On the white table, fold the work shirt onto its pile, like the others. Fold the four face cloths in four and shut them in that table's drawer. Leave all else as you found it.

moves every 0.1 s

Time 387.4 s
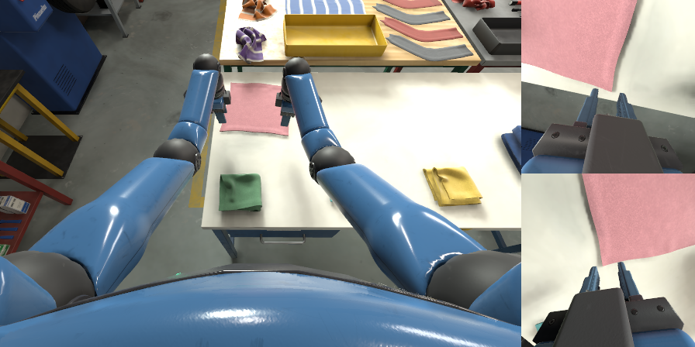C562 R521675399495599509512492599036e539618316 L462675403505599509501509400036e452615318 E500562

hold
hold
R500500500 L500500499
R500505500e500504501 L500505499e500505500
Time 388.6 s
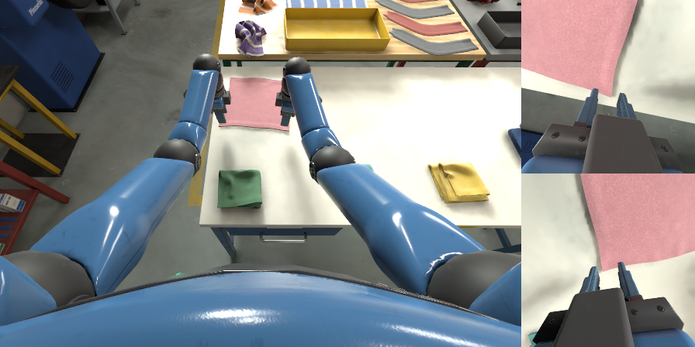C562 R521675400495599509512492599036e539618316 L462675403505599509500509400036e452616318 E500562

R500501500
R500502500 L500501501
R501504500499501500500 L500503501499499500500
R501507500498501499500 L500506502499498501500
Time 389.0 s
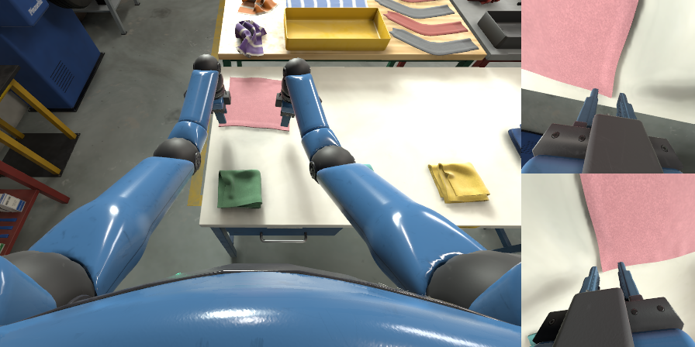C562 R521676399495600508513492599036e539618316 L462676403505600508501508400036e452615319 E500562

R501509500498501499500 L500510504498498501500
R501512500498501499500 L500511504498498501500
R501512500498501499500 L500511502498498501500
R500512499498501500500 L500512500
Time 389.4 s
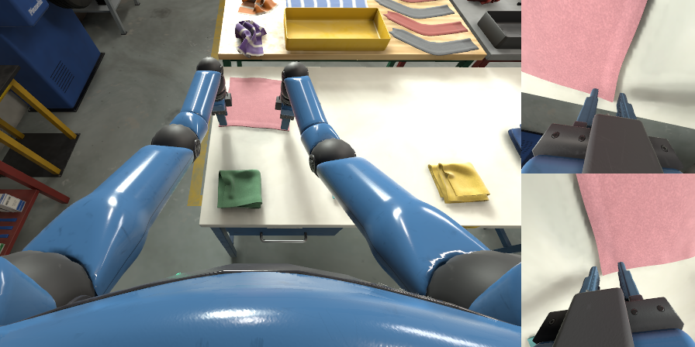C562 R521681399497600505514496599036e539614318 L462681404503600505504505400036e453607323 E500562

R500512499499500500500 L500511500
R500510500 L500510500500500500500
R500507500 L500508500
R500504500 L500505500
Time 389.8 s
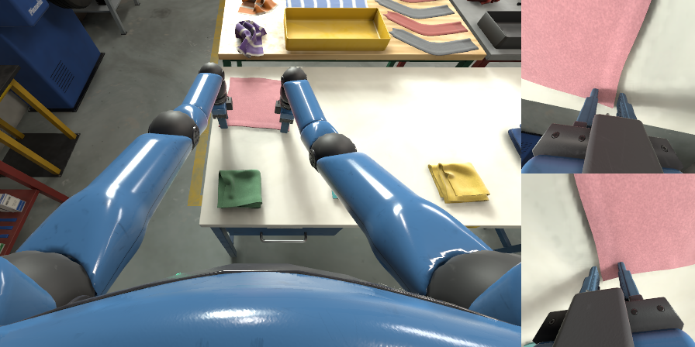C562 R521686399497600504514497599036e538612320 L462686405503600504504504400036e453601327 E500562

R500502500
hold
hold
hold
hold
